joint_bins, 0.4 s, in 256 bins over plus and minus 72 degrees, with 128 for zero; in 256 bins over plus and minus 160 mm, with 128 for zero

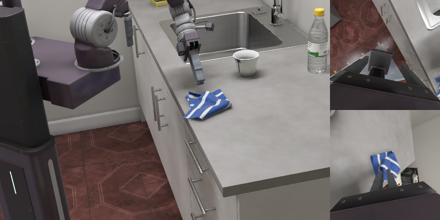R joints 8 50 104 -43 64 69, 305 -386 56, -50 -54 -67, -47 -48 74, 15. L joints -37 24 109 0 47 37, 344 -23 128, 0 0 -100, 0 -100 0, 110. Torso joints 733. Camera -1067 -1239 787, 72 53 -46, 55 -83 -9

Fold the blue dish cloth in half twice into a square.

149 94 163 130 96 111 49 128 128 128 128 128 128 255 128
